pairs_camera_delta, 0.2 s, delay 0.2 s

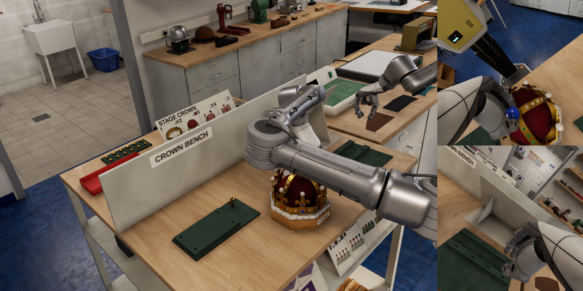R 574 -119 1462, 11 86 50, -66 -31 68, 20, tips 16 33 134, 26 69 136, 7 69 135, -11 44 71. L 278 61 1280, -9 70 71, -67 -57 48, 23, tips 15 -30 134, 26 -70 135, 7 -69 135, -11 -46 60. Base. Camera 1797, -11 -86 -50

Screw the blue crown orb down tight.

R: position x=+0 y=+0 z=+0 grip=-1 thumb thumb_x=+0 thumb_y=-1 thumb_z=+0 index index_x=+0 index_y=+0 index_z=+0 middle middle_x=+0 middle_y=+0 middle_z=+0 ring ring_x=+0 ring_y=+0 ring_z=+0 | L: position x=+0 y=+0 z=+0 rotation rx=+0.0 ry=+0.1 rz=+0.4 grip=+5 thumb thumb_x=+0 thumb_y=+3 thumb_z=+0 index index_x=+0 index_y=-3 index_z=+0 middle middle_x=+0 middle_y=-3 middle_z=+0 ring ring_x=+0 ring_y=+0 ring_z=+0 | base forward=+0 left=+0 turn_left=+0.0
